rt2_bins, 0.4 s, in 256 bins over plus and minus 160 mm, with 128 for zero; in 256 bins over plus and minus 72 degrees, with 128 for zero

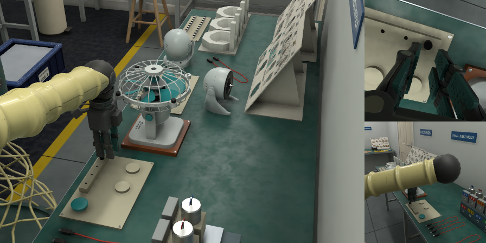R 550 -89 57, 0 0 -100, 12 99 0, 24. Base. Camera 913 -1041 844, -13 81 -57, 99 15 -1

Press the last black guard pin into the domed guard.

0 127 128 123 128 128 128 200 128 128 128
